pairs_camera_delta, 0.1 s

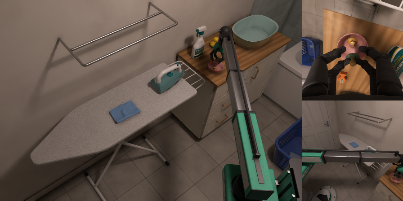R 482 -300 2077, -4 64 76, -80 -47 36, 30, tips 18 -23 146, 18 23 147, -18 13 146, -18 -13 147. Camera 1487, 3 -64 -76

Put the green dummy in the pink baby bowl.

position x=-1 y=+11 z=+13 grip=-1 thumb thumb_x=+0 thumb_y=+0 thumb_z=+0 index index_x=+0 index_y=+0 index_z=+0 middle middle_x=+0 middle_y=-4 middle_z=-1 ring ring_x=+0 ring_y=+5 ring_z=-2
